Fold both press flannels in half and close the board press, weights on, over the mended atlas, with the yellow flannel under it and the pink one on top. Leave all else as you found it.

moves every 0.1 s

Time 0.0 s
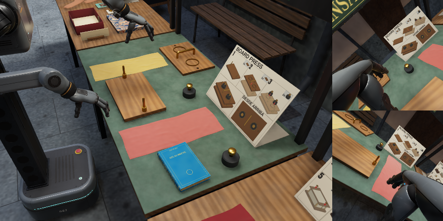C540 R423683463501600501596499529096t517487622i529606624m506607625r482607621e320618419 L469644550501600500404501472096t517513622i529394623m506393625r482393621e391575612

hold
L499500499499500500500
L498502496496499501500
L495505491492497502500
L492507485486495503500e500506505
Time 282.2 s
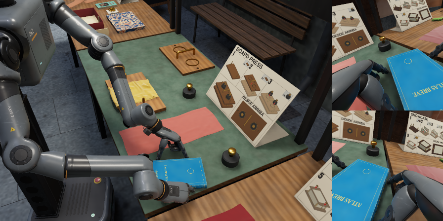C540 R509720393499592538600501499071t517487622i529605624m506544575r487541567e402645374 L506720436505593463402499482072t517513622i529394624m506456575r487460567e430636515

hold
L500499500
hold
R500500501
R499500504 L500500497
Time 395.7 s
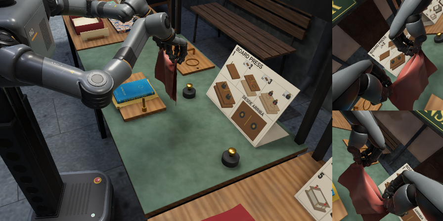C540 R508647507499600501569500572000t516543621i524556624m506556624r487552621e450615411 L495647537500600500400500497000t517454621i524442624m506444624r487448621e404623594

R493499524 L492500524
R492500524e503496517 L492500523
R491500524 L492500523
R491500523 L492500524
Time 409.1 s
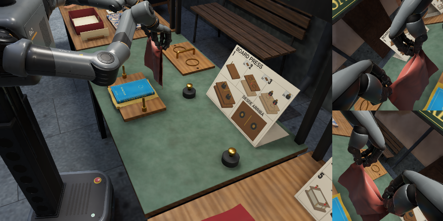C540 R492649542500600501569499572000t516543621i524556624m506556624r487552621e450615438 L479650571500600500400500496000t517454621i524442624m506444624r487448621e371611606

R503500494 L503500494e505498501
R505500491e502498491 L505500491
R507499487 L507499487
R509498484 L509499484
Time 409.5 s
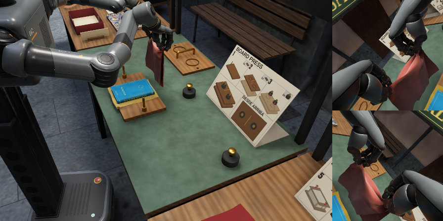C540 R494649538500600501569499572000t516543621i524556624m506556624r487552621e451614434 L481649568500600500400500496000t517454621i524442624m506444624r487448621e375611606

R510500480 L511500480
R512499477 L512499477
R513499474 L513499473
R514500471 L514499470
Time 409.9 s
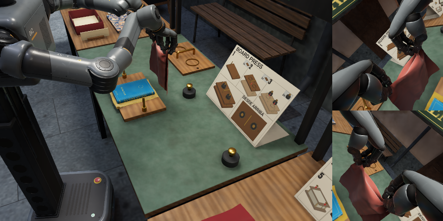C540 R499649529500600501569499572000t516543621i524556624m506556624r487552621e452615427 L487649558500600500400500496000t517454621i524442624m506444624r487448621e385615603

R514500469 L514499469
R513500468 L513499468
R512500468 L512499468
R512500468 L511499468
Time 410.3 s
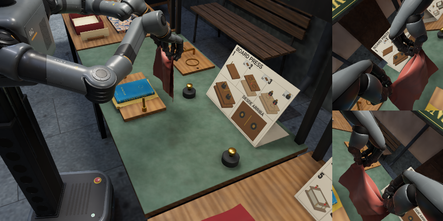C540 R505649515500600501569499572000t516543621i524556624m506556624r487552621e451616416 L492649545500600500400500496000t517454621i524442624m506444624r487448621e397621598

R510500468e497497476 L510499468
R510500468 L510500467
R509500467 L509500466500501499500
R508500466 L508500466
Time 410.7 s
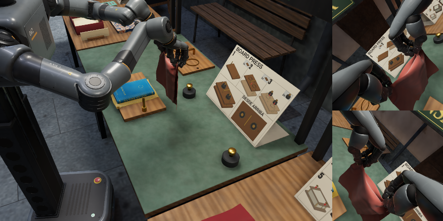C540 R509649501500600501569499572000t516543621i524556624m506556624r487552621e449615406 L497649531501600500400501496000t517454621i524442624m506444624r487448621e408625591

R508499467 L508500467
R507500467 L507500467
R507501467 L507500467500501500500
R507500466500501501500 L507500467
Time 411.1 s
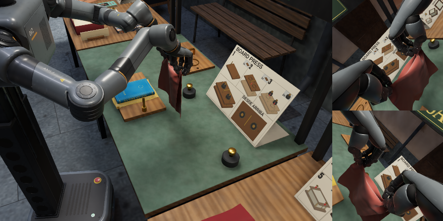C540 R513649487500600501569499572000t516543621i524556624m506556624r487552621e445615396 L500649516501600501400501497000t517454621i524442624m506444624r487448621e418627582

R506500467 L507500467
R505500467 L505501467e519499479
R504500467 L505500467
R503501467500501500500e489495479 L504500467499501500500
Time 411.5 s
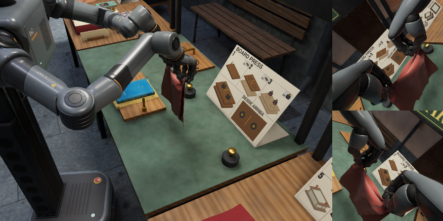C540 R515649472499600502570499572000t516544621i524556624m506556624r487552621e441615388 L503649502500600501400501498000t517454621i524442624m506444624r487448621e426627572

R499502467 L499501467
R495502467 L494502468
R487502470 L486502471500500499500
R479503474 L479503475
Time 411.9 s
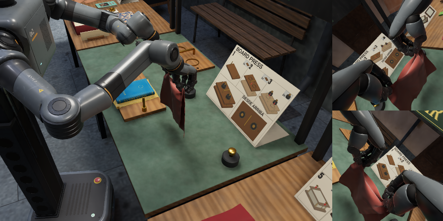C540 R513650459499600502570499571000t516544621i524556624m506556624r487552621e434613377 L501650488500600500400500498000t517454621i524442624m506444624r487448621e431629563

R475503478 L475503477
R474503479 L474502479
R473504480 L473503481e501504491
R472504481 L473504482e500504492
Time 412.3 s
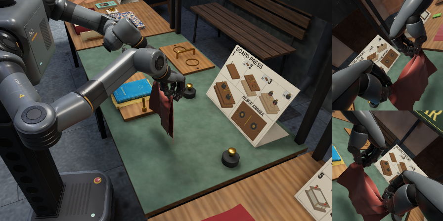C540 R502652449500600502570499571000t516544621i524556624m506556624r487552621e423611367 L490652479501600500400501498000t517454621i524442624m506444624r487448621e431631559

R472504483 L472504483e499506491
R472504484 L470505484e499507491
R470505485 L469506485
R470505486 L469506485
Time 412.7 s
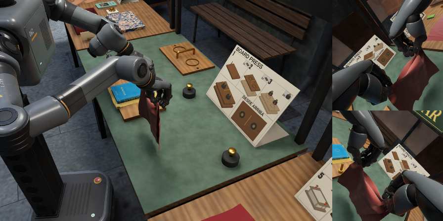C540 R491653443500600502570499571000t516544621i524556624m506556624r487552621e411605359 L479653473501600500400501498000t517454621i524442624m506444624r487448621e430634556

R470506486 L470507486
R471507486 L471508486
R473507488 L473507488
R476507490 L475507490
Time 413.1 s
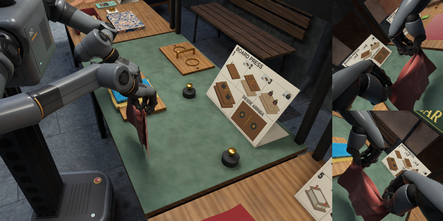C540 R477656436500600502570499571000t516544621i524556624m506556624r487552621e399595354 L464657466501600500400501498000t517454621i524442624m506444624r487448621e429638551

R479506492 L479506492500500501500
R482505494 L483505494e499502494
R486505496e488489499 L487505495
R489504497e488505497 L490504496
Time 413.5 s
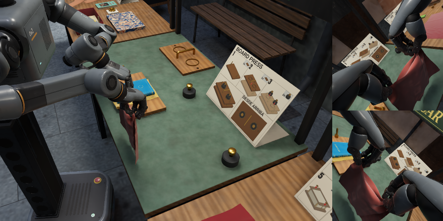C540 R469659433500600502570499571000t516544621i524556624m506556624r487552621e393586353 L457659463501600500400501498000t517454621i524442624m506444624r487448621e428640549

R492503498e489518496 L492502498
R496501497e491522496 L495500499
Re495516498 L498501499
hold
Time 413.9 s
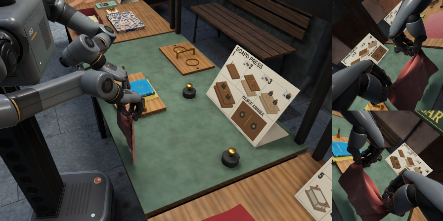C540 R467660432499600502570499571000t516544621i524556624m506556624r487552621e389593352 L454660462500600500400500498000t517454621i524442624m506444624r487448621e428640548

hold
hold
hold
R500500500 L500500501
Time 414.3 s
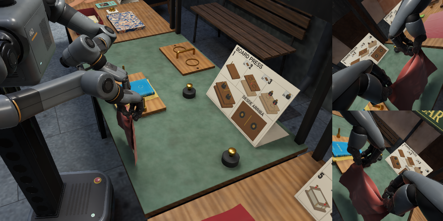C540 R467660432499600502570500571000t516544621i524556624m506556624r487552621e389593352 L455660462500600500400500498000t517454621i524442624m506444624r487448621e428641548

R502501501 L502501501
R504503502 L505503502
R507505503 L507505504
R510506504 L509506505
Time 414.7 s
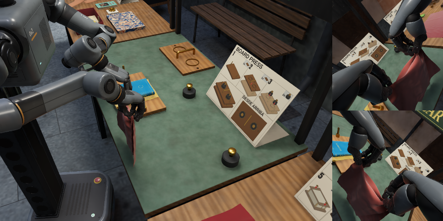C540 R469661433499600502570500571000t516544621i524556624m506556624r487552621e391597352 L456661463500600500400500498000t517454621i524442624m506444624r487448621e428641549

R512508505 L512508505
R514510506 L515510507
R515511507 L517511507
R516512508 L517511508
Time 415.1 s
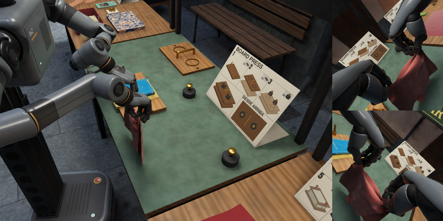C540 R474665436499600502570500571000t516544621i524556624m506556624r487552621e396608354 L462665466500600500400500499000t517454621i524442624m506444624r487448621e427640553

R517512508 L517512508
R517512508 L517513508
R517512508 L517513508
R516513507 L517513508e500496507
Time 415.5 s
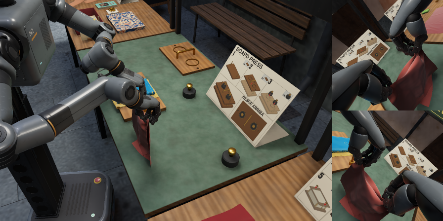C540 R482670439499600502570500571000t516544621i524556624m506556624r487552621e403617358 L470671469500600500400500498000t517454621i524442624m506444624r487448621e426640556

R516513507 L517513507
R517513507 L516513507
R517512507 L515513507
R516512507 L516513507
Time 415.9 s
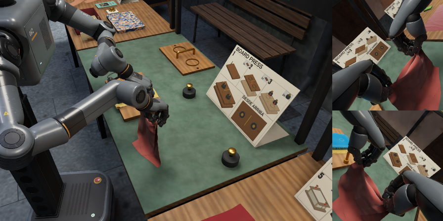C540 R489676442499600502570500571000t516544621i524556624m506556624r487552621e408624363 L477676472500600500400500498000t517454621i524442624m506444624r487448621e425639558

R516513507 L516513507
R517513507499500500500 L516513507500500500500
R516514508 L516514507500500501500
R516513508499500500500 L516514507
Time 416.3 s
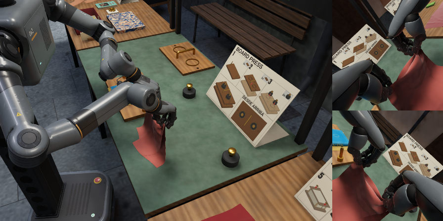C540 R496682445498600501570501571000t516544621i524556624m506556624r487552621e414629368 L484682475499600500400499498000t517454621i524442624m506444624r487448621e425639559

R515513507 L515513507500500501500
R515514507499500501500 L515513507500500501500
R515515507 L516514507500500501500e503497500
R516514507499500501500 L516514507500500501500
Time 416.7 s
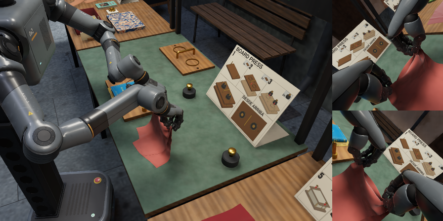C540 R503688448497600499570503571000t516544621i524556624m506556624r487552621e420632375 L491688478497600500400497499000t517454621i524442624m506444624r487448621e426639559

R516515506 L516514507500500502500
R516514506499500500500 L515515507
R514515507498500501500 L515515507499500501500
R514514507498500501500 L514515506499500502500
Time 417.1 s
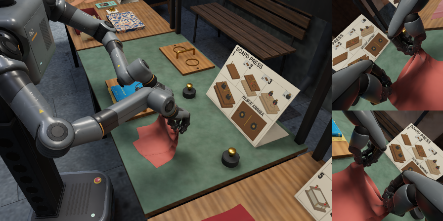C540 R509694451496600498570505571000t516544621i524556624m506556624r487552621e425635382 L497694481495600501400495499000t517454621i524442625m506444624r487448621e426639558

R513516507 L514515506500500502500
R514516506499500501500 L515515506
R514515505498500501500 L514516506500500501500
R514516505498500501500 L514516506500500502500
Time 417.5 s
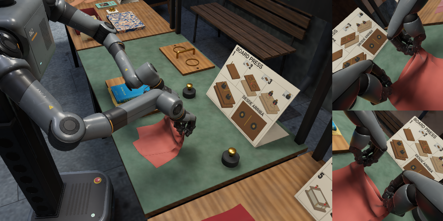C540 R516701454493600495570508571000t516544621i524556624m506556624r487552621e430636389 L504702483492600500400492499000t517454621i524442625m506444624r487448621e427639555

R514516506498501501500 L514516507500500503500
R514516506498501502500 L514516507500500503500
R514516506498500502500 L514516506
R513516506 L513517506500500502500
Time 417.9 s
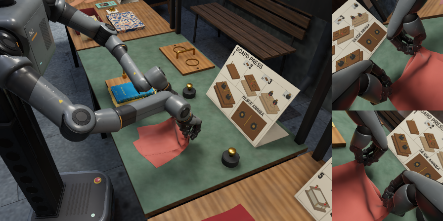C540 R522709456490599493570513571000t516544621i524556624m506556624r487552621e436637399 L510709486488599501401488499000t517454621i524442625m506444624r487448621e429639550

R512517505498500500500 L512517505e505498488
R509516504498500501500 L510515504500500501500e504498489
R508514504 L508514504e502500489
R507511503 L506511503
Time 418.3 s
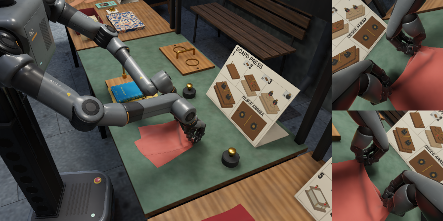C540 R525715458488599491569515571000t516544621i524556624m506556624r487552621e439636410 L514715488485599501401485499000t517454621i524442625m506444624r487448621e430639545

R505508503 L504509502500499500500
R503506502 L503506501
R502503501 L502503501500500500500
R501501500 L501501501
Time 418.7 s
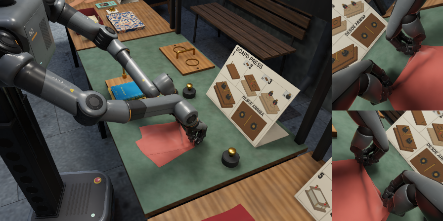C540 R528719459488599491569515570000t516544621i524556624m506556624r487552621e441636415 L516719489485599500401485498000t517454621i524442625m506444624r487448621e430639542

hold
hold
L499499500
L500498500t503483492i499515494m500507497r500499500
L500498500t501502499i500503498m500498499r499492500
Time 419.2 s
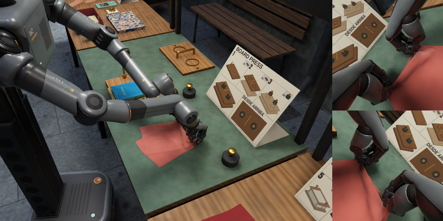C540 R528719459489599491569515570000t516544621i524556624m506556624r487552621e441636415 L516719489485599500401485498000t517454621i524442625m506443624r487448621e430639542

L500497500t500510503i500499500m500498500r499493500
L500497500t500518503i501493500m500492500r499490500
L500497500t500515503i500496501m500496501r500496500
Lt500512501i501492500m500493500r499493500
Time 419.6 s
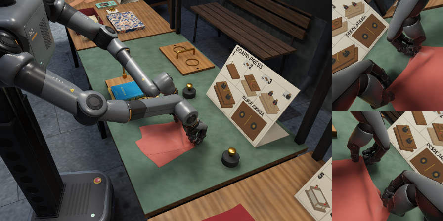C540 R528719459489599491569515570000t516544621i524556624m506556624r487552621e441636415 L516717489485599500401485498015t517469624i525437625m506438624r486438621e431639543

L500498500t500502500i500499500m500499500r500498500
L499496500t500505500i501494500m500494500r499493500
L497494500500500499500t500501500i500498500m500498500r500498500
L495491499500500497500t500507500i501493500m500493500r499493500
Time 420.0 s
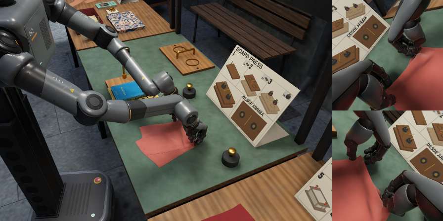C540 R528719459489599491569515570000t516544621i524556624m506556624r487552621e441636415 L515716489486599500401486498025t517474624i525433625m506433625r486432621e430638544

L492488499500500496500t500501500i500499500m500498500r500498500
L486488499500499494500t500506500i501494500m500493500r499494500
L479491498500499492500t500502500i500499500m500498500r500499500
L474494497500498492500t500507500i501493500m500493500r499493500
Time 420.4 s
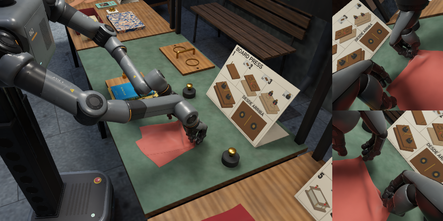C540 R528719459489599491569515570000t516544621i524556624m506556624r487552621e441636415 L510711488495600500400495497034t517478624i526428625m506427625r485428621e427641552

L473497496500496493500t500502500i500499500m500499500r500499500e487508515
L473499495501496494500t500506500i501494500m500494500r499494500
L473500495501496494500t500502500i500499500m500499500r500499500
L473500496500495495500t500507500i501493500m500493500r499493500
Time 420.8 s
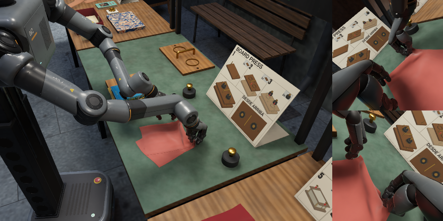C540 R528719459489599491569515570000t516544621i524556624m506556624r487552621e441636415 L499710486505600501400505492044t517483624i526423625m506423625r485423621e421645558

L473501497500496495500t500511500i501489500m500490500r499489500
L475507497501497495500t500516500i501485500m500485500r499485500
L479514497501497496500t500518500i502484500m500483500r499484500
L484516497t500518499i502483500m500482500r499484500e493507498
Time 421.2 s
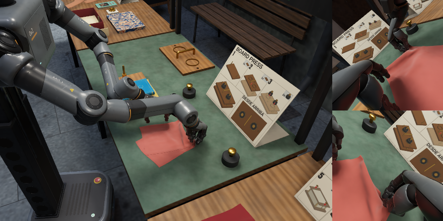C540 R528719459489599491569515570000t516544621i524556624m506556624r487552621e441636415 L488713485513599502402513486074t517499624i528408625m506408625r483408622e415650559

L489515498500499499500i501488499e496504498
L494511499500499499500r499492499
L497506500i500498500
L498502500t500501500m500499500
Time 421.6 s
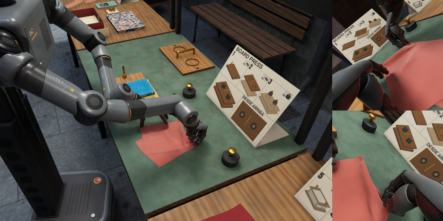C540 R528719459489599491569515570000t516544621i524556624m506556624r487552621e441636415 L485717485514599502402514485096t517511623i529396624m506396625r482396621e413651558

hold
hold
hold
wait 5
L500501500
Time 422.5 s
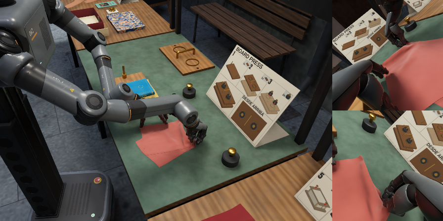C540 R528719459489599491569515570000t516544621i524556624m506556624r487552621e441636415 L485717485514599502402514485096t517511622i529396624m506395625r482395621e413651558

L500502500
L500502500
L500502500
hold
L500501500
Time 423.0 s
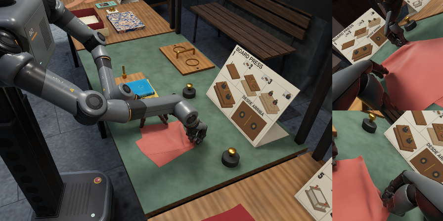C540 R528719459489599491569515570000t516544621i524556624m506556624r487552621e441636415 L485718485514599502402514485096t517511622i529396624m506395625r482395621e413651558

L500502499
L499501498
L498501497
L498501495
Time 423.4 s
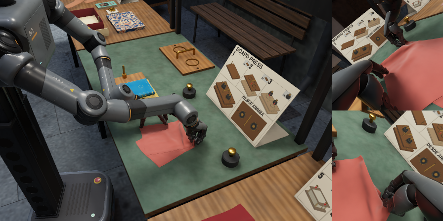C540 R528719459489599491569515570000t516544621i524556624m506556624r487552621e441636415 L485718484513599502402514485096t515511622i529396624m506395625r482395621e413652557

L497501493t502500500
L497502492
L496502492t503501500
L496501491t504501500
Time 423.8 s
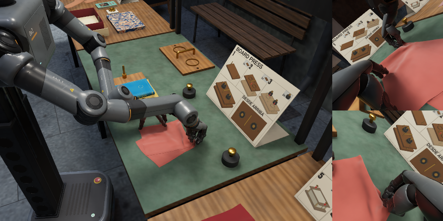C540 R528719459489599491569515570000t516544621i524556624m506556624r487552621e441636415 L484718481513599502402514485096t514510623i529396624m506395625r482395621e413652555

L497501490t505502500
L497502490
L497502491t504502500
L497501491t504501500
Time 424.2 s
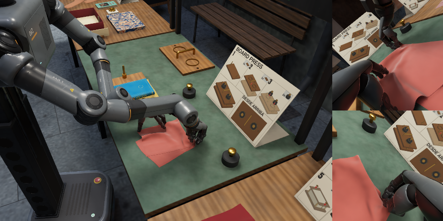C540 R528719459489599491569515570000t516544621i524556624m506556624r487552621e441636415 L483718478513599502402513485096t516511623i529396624m506395625r482395621e413653553

L497501490
L497502490t504501500
L497501490
L498501491
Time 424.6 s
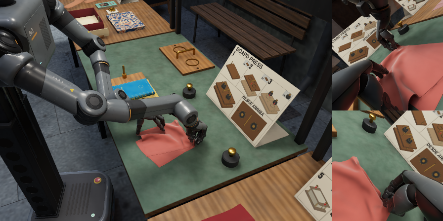C540 R528719459489599491569515570000t516544621i524556624m506556624r487552621e441636415 L482718474513599502402513485096t518511623i529396624m506395625r482395621e413654550

L499502492
L499501493t503501500
L498501494
L499501496
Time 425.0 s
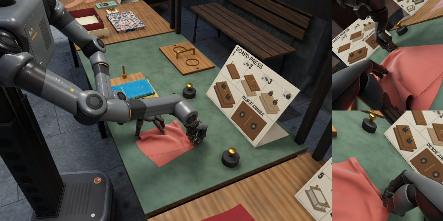C540 R528719459489599491569515570000t516544621i524556624m506556624r487552621e441636415 L481718472513599502402513485096t518512622i529396624m506395625r482395621e413654548

hold
Lt502500500
hold
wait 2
L499500499500499498500
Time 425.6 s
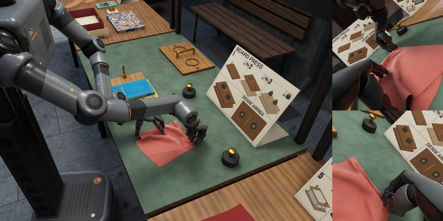C540 R528719459489599491569515570000t516544621i524556624m506556624r487552621e441636415 L481718471513599502402514485096t518512622i529396624m506395625r482395621e413654547

L498500499501499496500
L498500498t501499501
L499501497500499498500
L499502496
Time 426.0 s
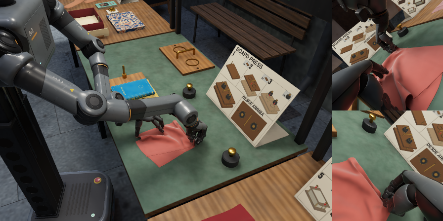C540 R528719459489599491569515570000t516544621i524556624m506556624r487552621e441636415 L481718471517599503403517484096t517511622i529396624m506395625r482395621e413655547

L498502494
L498502493
L498502492
L497502491
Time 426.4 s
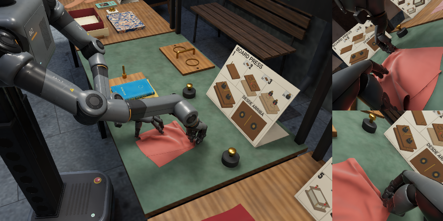C540 R528719459489599491569515570000t516544621i524556624m506556624r487552621e441636415 L480718469517599503403517484096t515510623i529396624m506395625r482395621e413655545

L497501490t504501500
L498502491
L499502492t504501500
L498501491t505501500
